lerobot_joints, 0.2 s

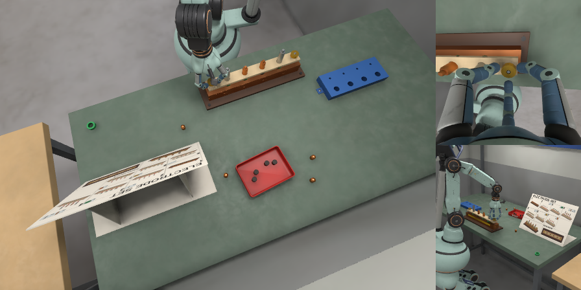R joints 15 -15 130 10 57 91, 265 -43 105, -2 11 -99, -38 -92 -9, 35, tips 0 -25 146, 22 13 146, -22 13 147. Torso joints 166. Base. Camera 717 -91 760, -30 4 -95, 19 98 -2
{"j1.pos": 15.0, "j2.pos": -14.5, "j3.pos": 129.9, "j4.pos": 10.3, "j5.pos": 56.8, "j6.pos": 91.5, "grip.pos": 25, "thumb_x.pos": 0.0, "thumb_y.pos": -25.4, "thumb_z.pos": 146.4, "index_x.pos": 22.0, "index_y.pos": 12.7, "index_z.pos": 146.4, "middle_x.pos": -22.4, "middle_y.pos": 13.0, "middle_z.pos": 146.9, "t1.pos": 165.8, "forward.pos": 0.0, "left.pos": 0.0, "turn_left.pos": 0.0}

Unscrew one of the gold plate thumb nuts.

{"j1.pos": 14.9, "j2.pos": -14.2, "j3.pos": 131.0, "j4.pos": 10.5, "j5.pos": 54.9, "j6.pos": 120.5, "grip.pos": 18, "thumb_x.pos": 0.0, "thumb_y.pos": -20.4, "thumb_z.pos": 146.4, "index_x.pos": 18.1, "index_y.pos": 10.7, "index_z.pos": 146.4, "middle_x.pos": -17.4, "middle_y.pos": 10.0, "middle_z.pos": 146.9, "t1.pos": 165.8, "forward.pos": 0.1, "left.pos": 0.1, "turn_left.pos": 0.0}
